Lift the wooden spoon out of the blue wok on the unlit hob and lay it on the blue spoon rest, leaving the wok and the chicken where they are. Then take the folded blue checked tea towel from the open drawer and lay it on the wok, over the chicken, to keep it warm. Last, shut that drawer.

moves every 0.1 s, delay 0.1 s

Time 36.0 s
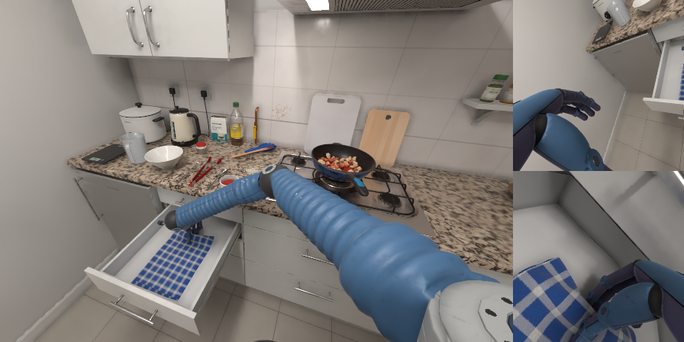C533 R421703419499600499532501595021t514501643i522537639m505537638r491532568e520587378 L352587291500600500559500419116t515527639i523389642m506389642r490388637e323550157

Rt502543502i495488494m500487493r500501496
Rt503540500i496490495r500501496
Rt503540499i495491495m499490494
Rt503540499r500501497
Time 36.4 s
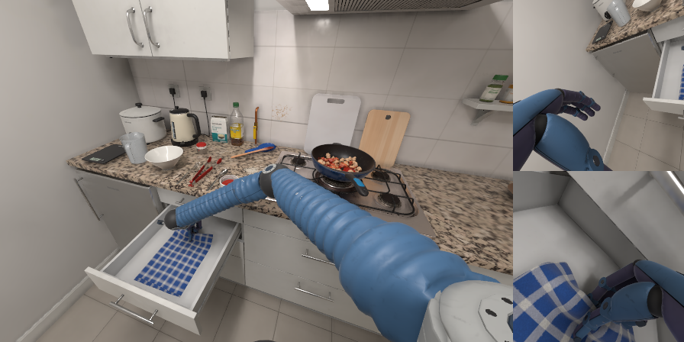C533 R421703419499600499532501595008t514511645i521534638m505534637r491533564e520587378 L352587291500600500559500419116t515527639i523389642m506389642r490388637e323550157

Ri496490494r500501497
Rt503539498r500501497
Rr500501497
Ri496489493
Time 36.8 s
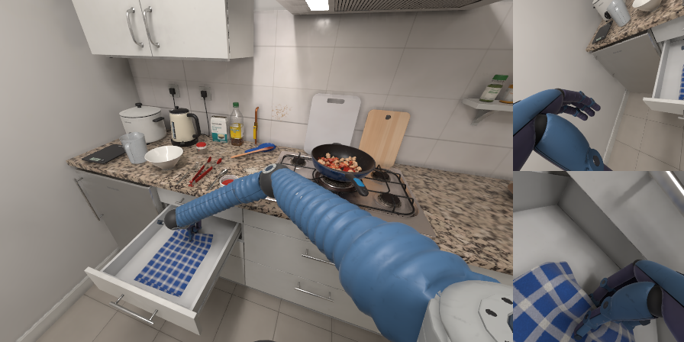C533 R421703419499600499532501595007t514514645i521535639m506535638r491534560e520587378 L352587291500600500559500419116t515527639i523389642m506389642r490388637e323550157

Rt503538498r500502498
hold
hold
hold
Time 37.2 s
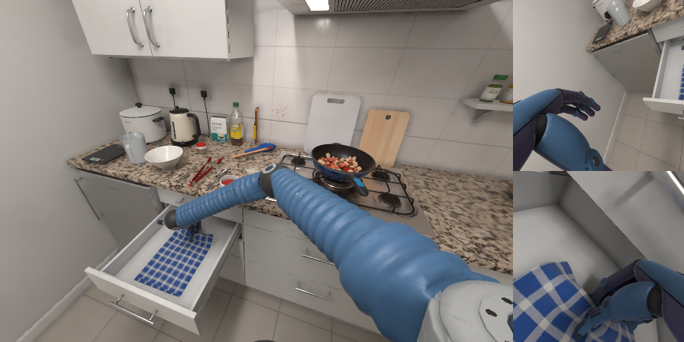C533 R421703419500600499532501595007t514514645i521535639m506535638r491536558e520587378 L352587291500600500559500419116t515527639i523389642m506389642r490388637e323550157

hold
hold
hold
hold
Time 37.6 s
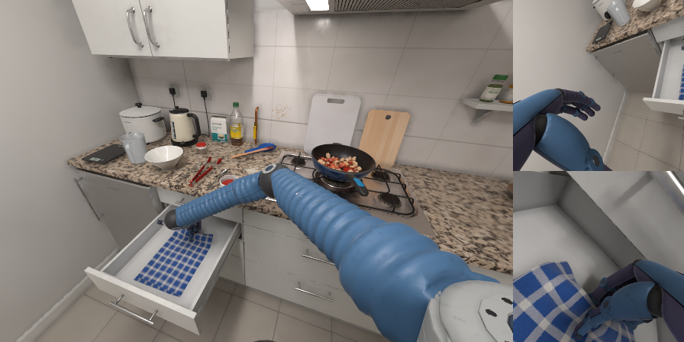C533 R421703419500600499532501595007t514514645i521535639m506535638r491536558e520587378 L352587291500600500559500419116t515527639i523389642m506389642r490388637e323550157

hold
hold
hold
hold
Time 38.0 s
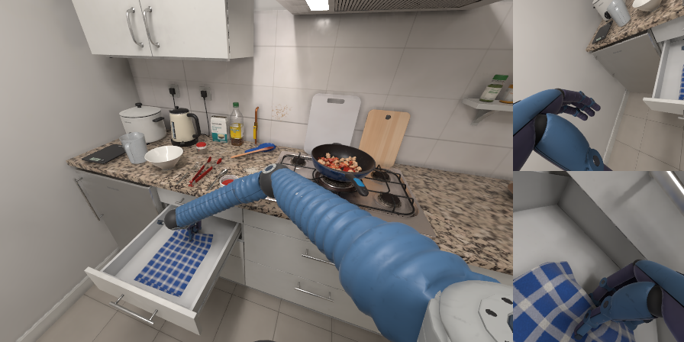C533 R421703419500600499532501595007t514514645i521535639m506535638r491536558e520587378 L352587291500600500559500419116t515527639i523389642m506389642r490388637e323550157

hold
hold
hold
hold
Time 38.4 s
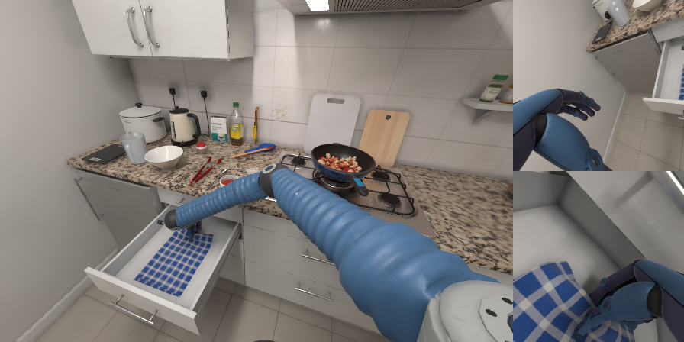C533 R421703419500600499532501595007t514514645i521535639m506535638r491536558e520587378 L352587291500600500559500419116t515527639i523389642m506389642r490388637e323550157

hold
hold
hold
hold
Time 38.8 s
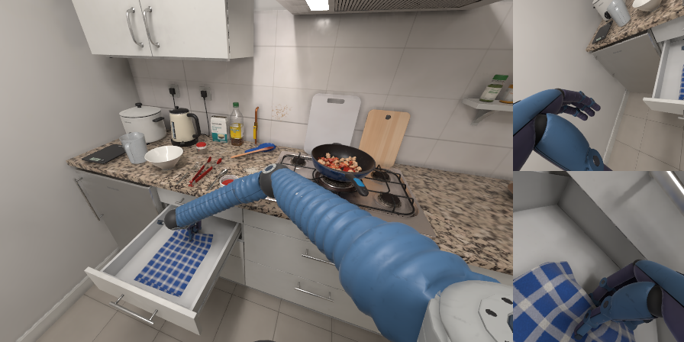C533 R421703419500600499532501595007t514514645i521535639m506535638r491536558e520587378 L352587291500600500559500419116t515527639i523389642m506389642r490388637e323550157

hold
R502502498
R501499496
R500493492t503538498
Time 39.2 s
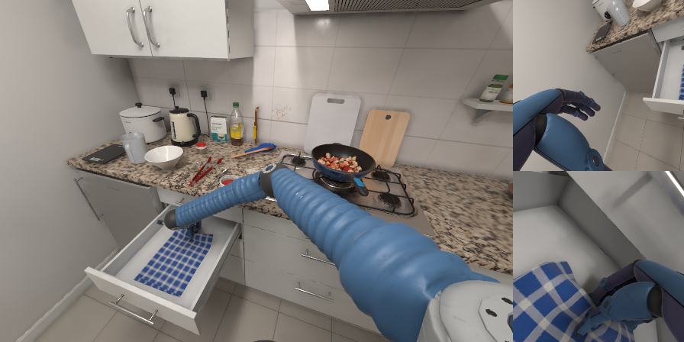C533 R421703419500600499532501595006t514515645i522536639m506536639r491536558e520587378 L352587291500600500559500419116t515527639i523389642m506389642r490388637e323550157

R498485489
R497476486
R495469482m498487491e498484504
R494463478e497480504
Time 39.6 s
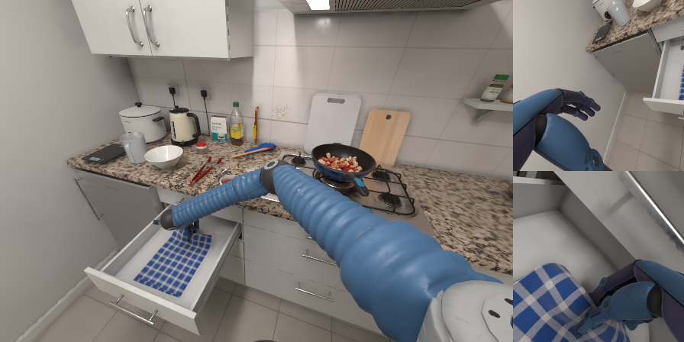C533 R420696413500600500532500595006t514516646i522536640m506536639r491536558e521584379 L352587291500600500559500419116t515527639i523389642m506389642r490388637e323550156

R492459475e497479504
R491454473e497477503
R491453471e495477502
R492449473e495475502
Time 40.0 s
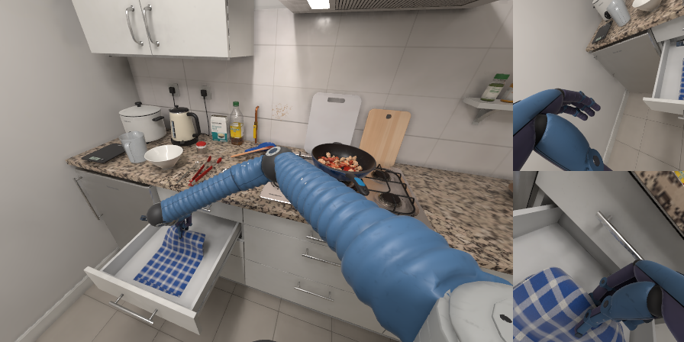C533 R416676401500600501532499595006t514516646i522536640m506536639r491536558e522571382 L352587291500600500559500419116t515527639i523389642m506389642r490388637e323550156

R494448475e496475502
R498448480499501500500e498475502
R501445486500502500500e501473502
R504443493500502500500e503471502
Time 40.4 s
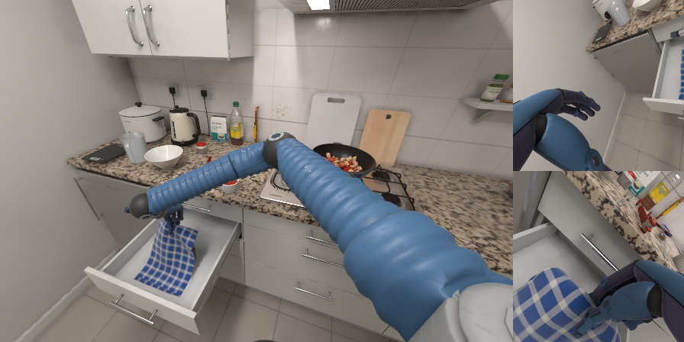C533 R414657393500600501533499594006t514516646i522536640m506536639r491536558e522562383 L352587291500600500559500419116t515527639i523389642m506389642r490388637e324550156

R507443497500502499500e506470502
R509441498500502499500e509471502
R509441498500502500500e507473501
R509441498500503500500t503537497e507471500 Le500502499
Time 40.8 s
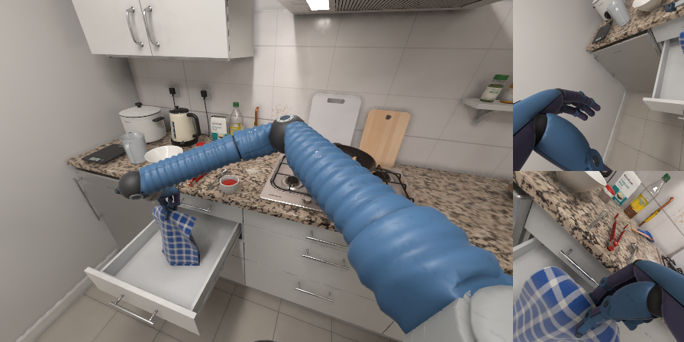C533 R417633392500600502536498593006t514516646i522536640m506537639r491536558e526549384 L352587291500600500559500419116t515527639i523389642m506389642r490388637e323550156

R508442498501503500500e507471499
R508441498e506471498
R509442499500502499500t503537498e505460495
R509442499500502499500e501451491
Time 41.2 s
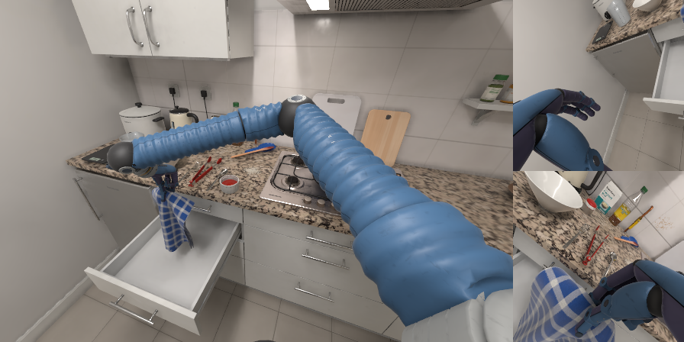C533 R420606391500600503539497592006t514516645i522537640m506537639r491536558e532531383 L352587291500600500559500419116t515527639i523389642m506389642r490388637e323550156

R508441498501502500500e503446488
R509441498501503500500e503448486
R510442498t502537497e503448483
R510443498500502500500e504451482
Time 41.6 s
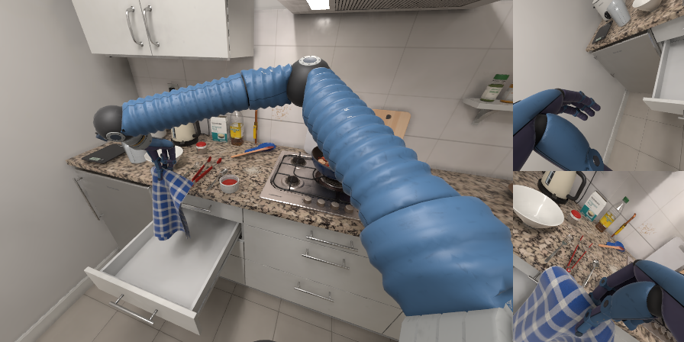C533 R423585391500600504542496590005t514517646i522537640m506537639r491536558e534513380 L352587291500600500559500419116t515527639i523389642m506389642r490388637e323550156

R513444499501503500500e507458483
R519449501501503500500e511457481
R527457504501503499500e518464484
R537464506501504500500e528474489
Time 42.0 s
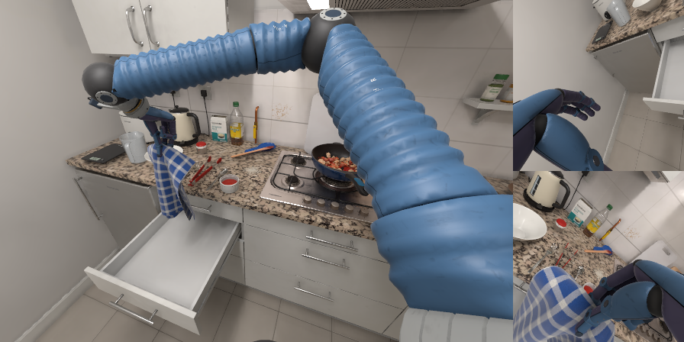C533 R429563391500600506546495589005t514517646i522537640m506538639r491536558e540493372 L352587291500600500559500419116t515527639i523389642m506389642r490388637e323550156

R546471508501505500500e534472486
R551475510502506500500e537475486
R553475509502506499500e540485490
R553477509502505499500t503537497e542493493
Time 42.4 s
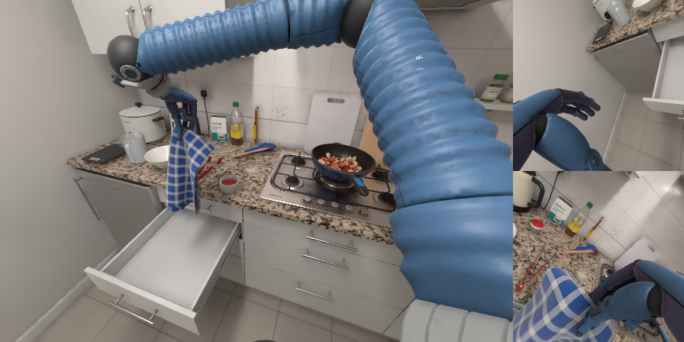C533 R451551396501600509553492584005t514517646i522537640m506538639r491536558e560480365 L352587291500600500559500419116t515527639i523389642m506389642r490388637e323550156

R553478510502505499500e542496493
R553478511502506499500e542497492
R553478510501506500500e542498491
R553479510502505500500e542501491
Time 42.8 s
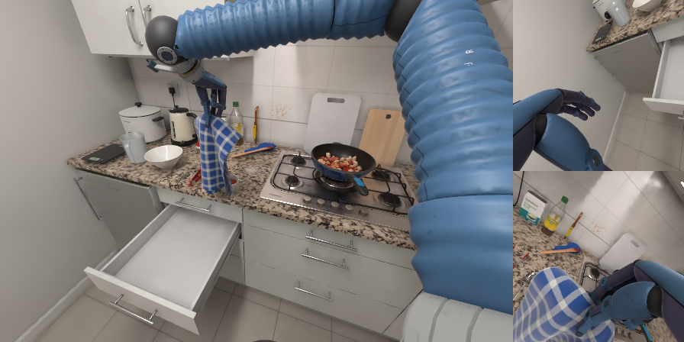C533 R470543400502599511559490580005t514517646i522537640m506538639r491536558e575478362 L352587291500600500559500419116t515527639i523389642m506389642r490388637e323550156

R554481510502505499500e542504491
R554486512502505499500e541507491
R555490513501505499500e541509490
R555494514501505500500e541512490
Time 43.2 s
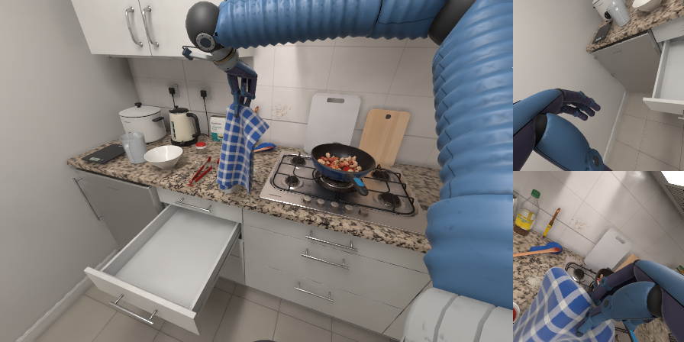C533 R492536405503599514564488576005t514517646i522537640m506538640r491536558e595480358 L351587291500600500559500419116t515527639i523389642m506389642r490388637e323550156

R556497515502505500500e541515490
R556498515502505499500e541518490
R556498515502505499500e540519489
R556499515502505500500e539521488
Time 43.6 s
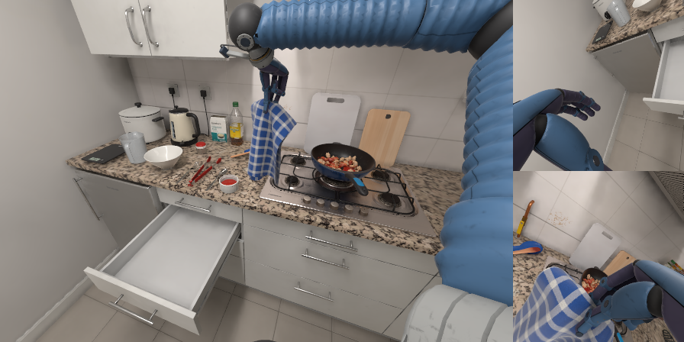C533 R518535412505599516570486570005t514517646i522537640m506538640r491536558e618488352 L351587291500600500559500419116t515527639i523389642m506389642r490388637e323550156

R556498515502505500500e538522487
R556499515502504499500
R555500514502504499500
R552504514501504500500
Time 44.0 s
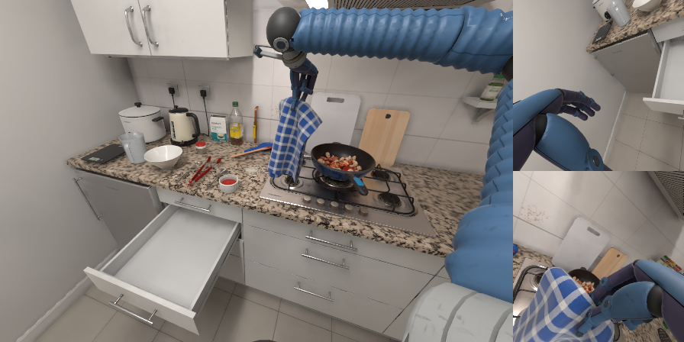C533 R538535418506598518574484566005t513517646i522537640m506538640r491536558e630496347 L351587291500600500559500419116t515527639i523389642m506389642r490388637e322550156

R548509513501504500500
R542518511501503499500
R535526509501502499500
R526530506e518524493
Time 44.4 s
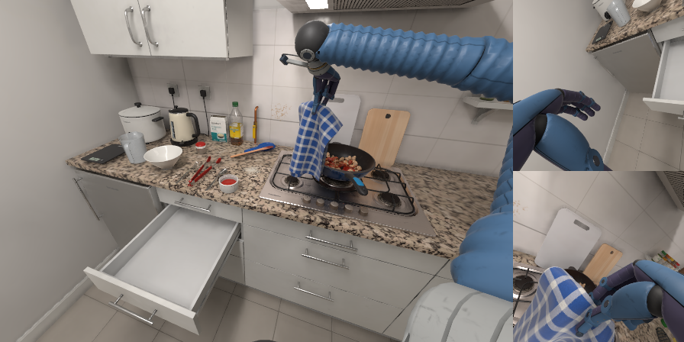C533 R559543424507598518577483562005t513517646i522537640m506538640r491536558e645512342 L351586291500600500559500419116t515527639i523389642m506389642r490388637e322550156

R519529504e513519495
R513522502e509513496
R508514501e506510498
R503506500
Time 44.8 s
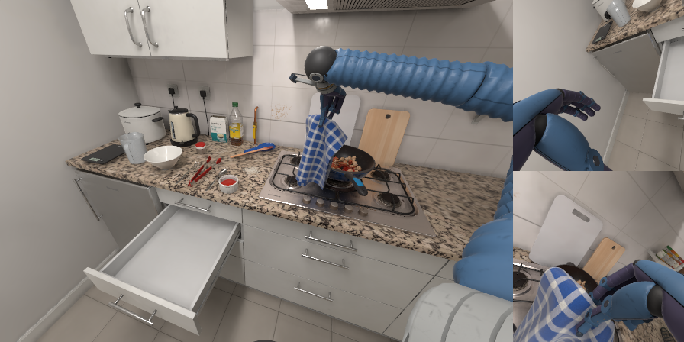C533 R565553426507598519577483562005t513517646i522537640m506538640r491536558e649518340 L351587291500600500559500419116t515527639i523389642m506389642r490388637e322550156

hold
hold
hold
R501498498
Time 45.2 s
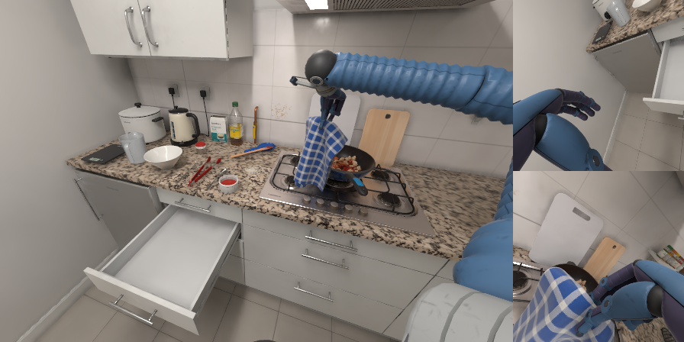C533 R565554426507598519577482561005t513517646i522537640m506538640r491536558e650519340 L351587291500600500559500419116t515527639i523389642m506389642r490388637e322550156

hold
R501498498
hold
R500498498
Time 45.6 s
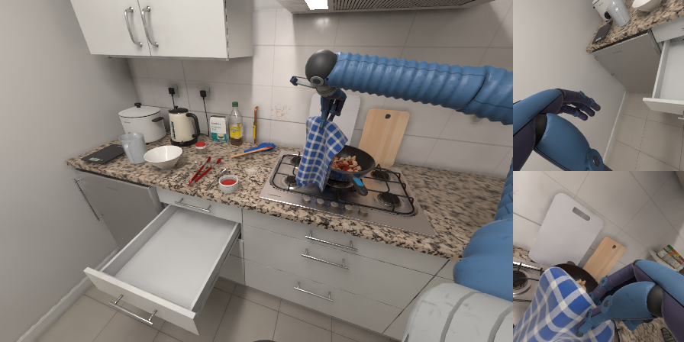C533 R565554426507598519577482562005t513517646i522537640m506538640r491536558e650520340 L351587291500600500559500419116t515527639i523389642m506389642r490388637e322550156

hold
hold
hold
hold
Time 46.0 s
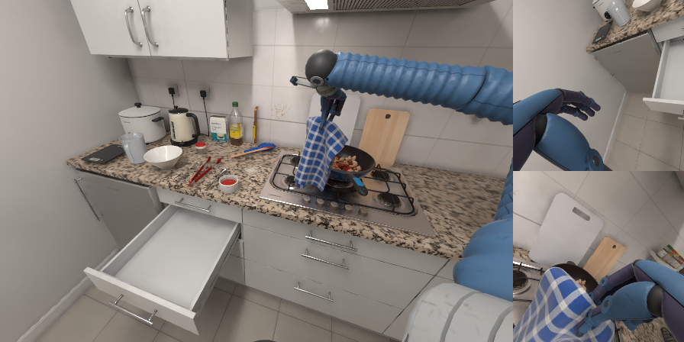C533 R565554426507598519577483562005t513517646i522537640m506538640r491536558e650520340 L351587291500600500559500419116t515527639i523389642m506389642r490388637e322550156

hold
hold
hold
hold
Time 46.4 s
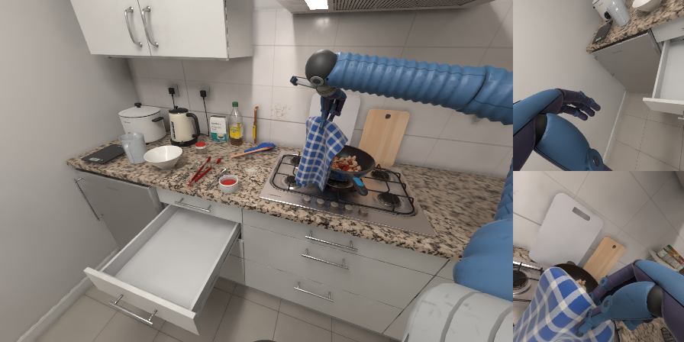C533 R565554426507598519577483561005t513517646i522537640m506538640r491536558e650520340 L351587291500600500559500419116t515527639i523389642m506389642r490388637e322550156

hold
hold
hold
hold
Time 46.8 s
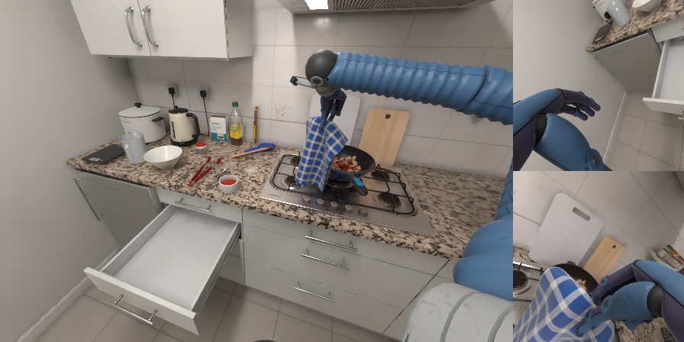C533 R565554426507598519577483561005t513517646i522537640m506538640r491536558e650520340 L351587291500600500559500419116t515527639i523389642m506389642r490388637e322550156

hold
hold
hold
hold
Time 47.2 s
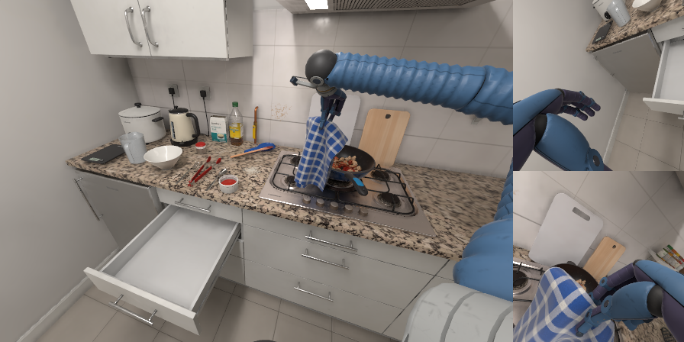C533 R565554426507598519577483562005t513517646i522537640m506538640r491536558e650520340 L351587291500600500559500419116t515527639i523389642m506389642r490388637e322550156

hold
hold
hold
hold
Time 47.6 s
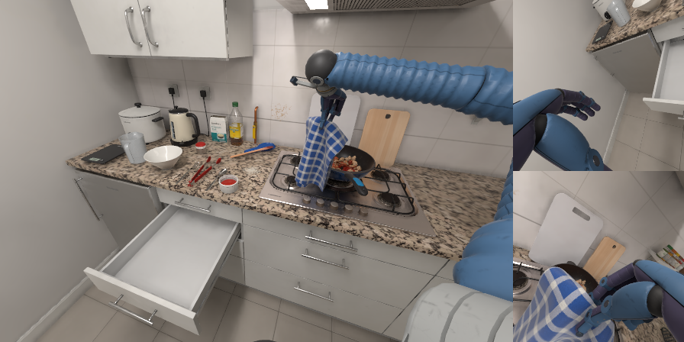C533 R565554426507598519577483561005t513517646i522537640m506538640r491536558e650520340 L351587291500600500559500419116t515527639i523389642m506389642r490388637e322550156

hold
hold
hold
hold
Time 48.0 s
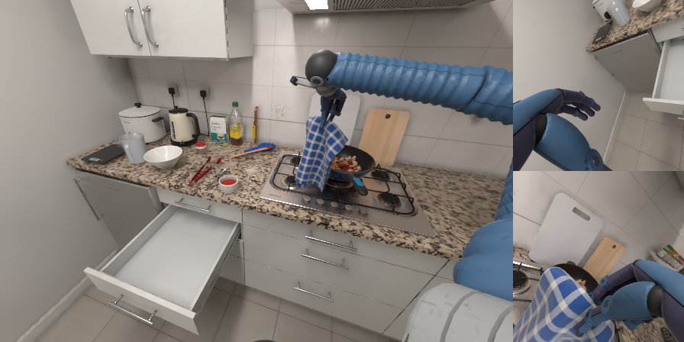C533 R565554426507598519577483561005t513517646i522537640m506538640r491536558e650520340 L351587291500600500559500419116t515527639i523389642m506389642r490388637e322550156

hold
hold
hold
R504500501
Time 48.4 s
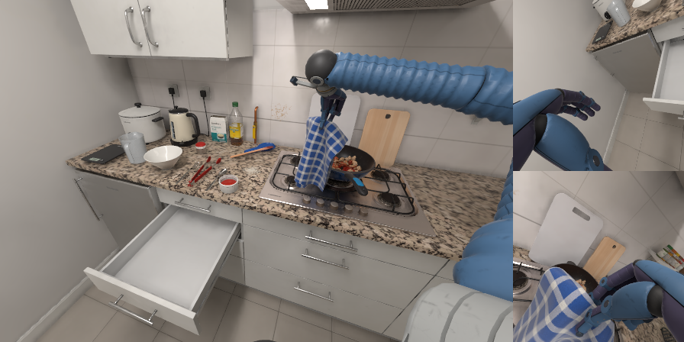C533 R565554426507598519577483561005t513517646i522537640m506538640r491536558e650520340 L351587291500600500559500419116t515527639i523389642m506389642r490388637e322550156

R508503505
R513507510499500500500
R518510514498500500500e504516501
R524513518498501500500
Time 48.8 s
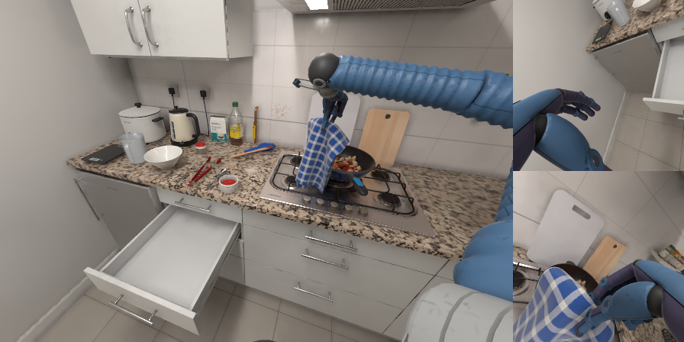C533 R569557429507598518577483562005t513517646i522537640m506538640r491536558e651522340 L351587291500600500559500419116t515527639i523389642m506389642r490388637e322550156

R528516521498501500500
R528517522498500500500
R528517522498500499500e504517500
R528516522498500499500e503514500
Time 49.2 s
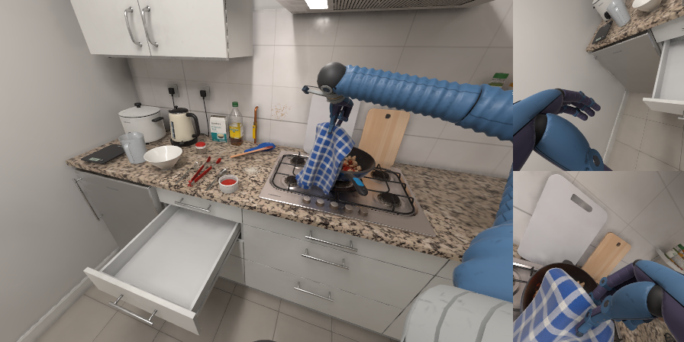C533 R582565439508599513577486562005t513517646i522537640m506538640r491536558e654531339 L351587291500600500559500419116t515527639i523389642m506389642r490388637e322550156

R528516523
R529515523499501500500
R530515522499501500500
R529514522499500500500
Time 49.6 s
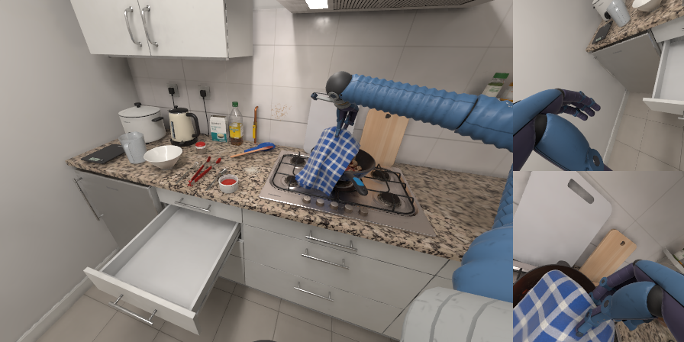C533 R594573450508599510578487562005t513517646i522537640m506538640r491536558e655535338 L351586291500600500559500419116t515527639i523389642m506389642r490388637e322550156

R529513522499500500500
R529513522499500500500
R529513522499500500500
R528514521499500500500
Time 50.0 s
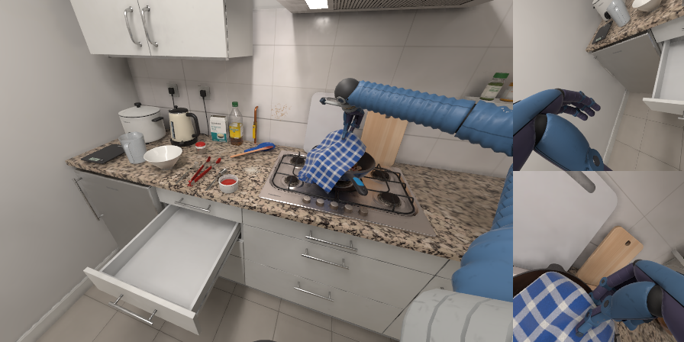C533 R607580460508599507578489562005t513517646i522537640m506538640r491536558e655537339 L351586291500600500559500419116t515527639i523389642m506389642r490388637e322550156

R526514520
R524515518500500500500e498509504
R522515516
R521517515
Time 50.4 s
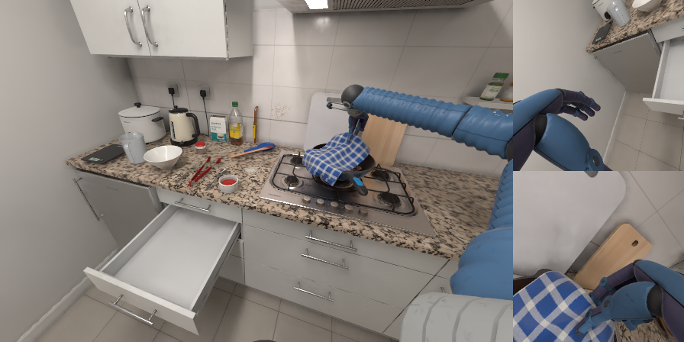C533 R616586467508600506578490562005t513517646i522537640m506538640r491536558e655539340 L351587291500600500559500419116t515527639i523389642m506389642r490388637e322550156

R520515515
R517513513
R514510510
R510507506
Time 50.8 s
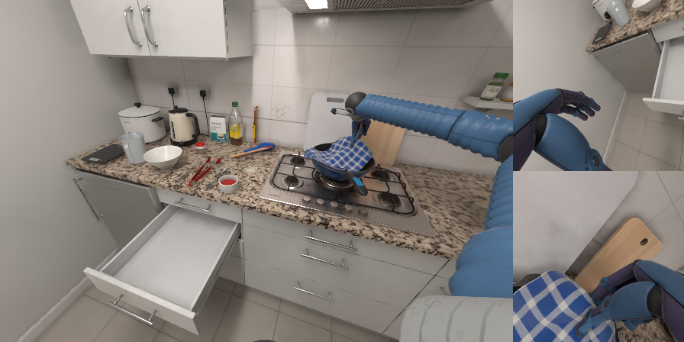C533 R624593474508599506578490562005t513517646i522537640m506538640r491536558e653541341 L351587291500600500559500419116t515527639i523389642m506389642r490388637e322550156

R507504503
R503501501
hold
hold
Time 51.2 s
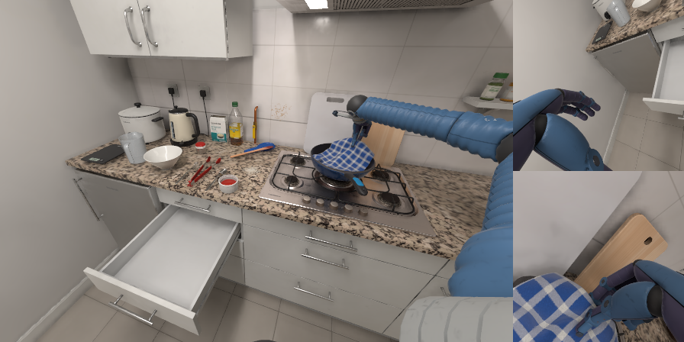C533 R626596475508599507578490562005t513517646i522537640m506538640r491536558e653541342 L351587291500600500559500419116t515527639i523389642m506389642r490388637e322550156

hold
hold
hold
R498497499
